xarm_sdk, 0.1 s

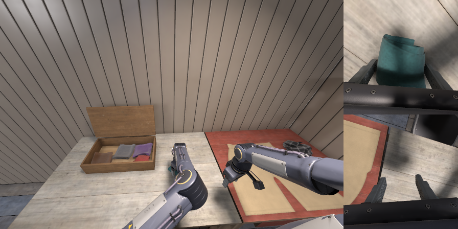R 320 -317 206, 0 0 -100, -34 94 0, 59. L 511 -94 16, 0 -1 -100, -59 81 0, 98. Base. Camera 61 -9 796, 83 -6 -56, -8 -100 0
right.set_servo_cartesian([320.4, -317.3, 206.1, 179.9, 0.2, -160.2])
right.set_gripper_position(458)
left.set_servo_cartesian([511.4, -93.9, 15.6, -179.8, -0.3, -144.0])
left.set_gripper_position(754)
base.move(0.0, 0.0, 0.0)

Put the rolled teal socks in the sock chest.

left.set_servo_cartesian([511.3, -93.9, 15.8, -179.5, 0.1, -144.0])
left.set_gripper_position(662)
base.move(0.0, -0.1, 0.0)
